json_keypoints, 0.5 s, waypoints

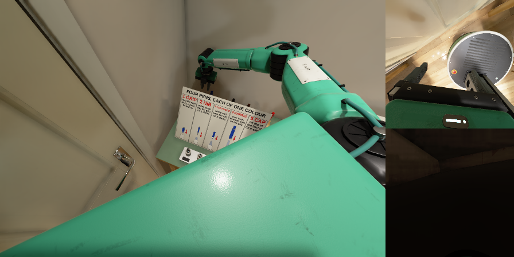R 697 -396 920, 4 -6 -100, -74 -67 1, 27. L 130 289 646, 0 0 -100, 0 -100 0, 110. Base. Head -26 60. Camera 114 -30 1621, 45 -22 -87, -43 -90 0
{"right": {"points": [691.9, -389.4, 1039.8, 714.7, -380.7, 920.1, 679.9, -411.9, 920.3]}, "left": {"points": [130.0, 289.1, 766.4, 130.2, 224.1, 646.4, 130.3, 354.1, 646.4]}, "base": [0.0, 0.0, 0.000], "head": [-0.450, 1.050]}

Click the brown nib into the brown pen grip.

{"right": {"points": [691.8, -387.5, 996.3, 715.0, -378.7, 876.6, 680.4, -410.2, 876.8]}, "left": {"points": [129.8, 289.3, 766.3, 130.0, 224.2, 646.3, 130.0, 354.2, 646.2]}, "base": [-0.2, 0.0, 0.000]}
